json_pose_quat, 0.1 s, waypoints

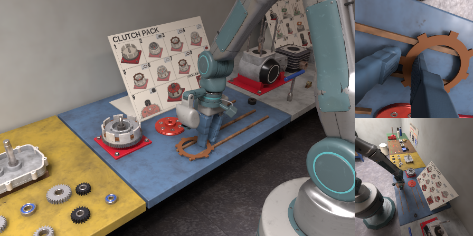R 429 -42 12, 1 11 -99, 10 99 11, 21. Base. Camera -58 589 584, 59 -62 -52, -72 -69 1
{"arm": {"position": [0.429, -0.042, 0.012], "rotation": [0.003, 0.048, 0.997, 0.056], "gripper": 0.021}, "base": [0.000, 0.000, 0.000]}

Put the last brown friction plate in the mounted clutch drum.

{"arm": {"position": [0.436, -0.035, 0.052], "rotation": [-0.001, 0.049, 0.997, 0.057], "gripper": 0.012}}
